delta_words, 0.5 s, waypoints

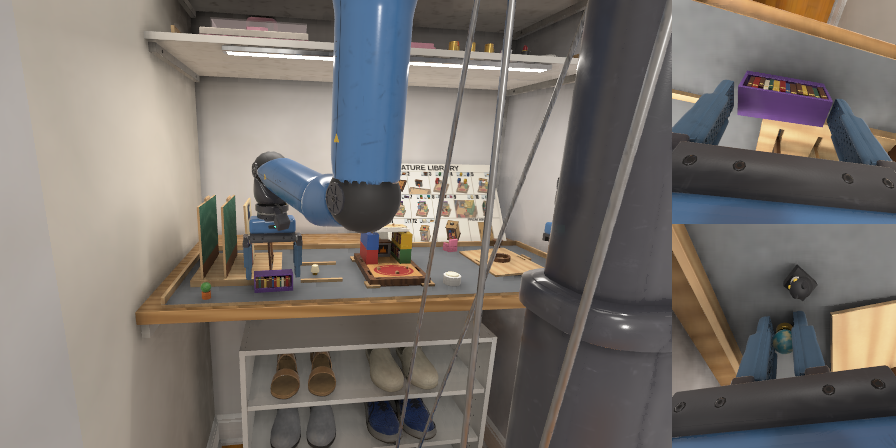R 597 307 879, 0 100 0, -99 0 -13, 20. L -132 278 739, 0 100 0, -98 0 -20, 94. Base. Camera 328, 1 22 98, 100 -2 0

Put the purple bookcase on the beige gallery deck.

R right 0 tipaway 0 close 4 L down 7 tipaway 0 close 5 B501500500
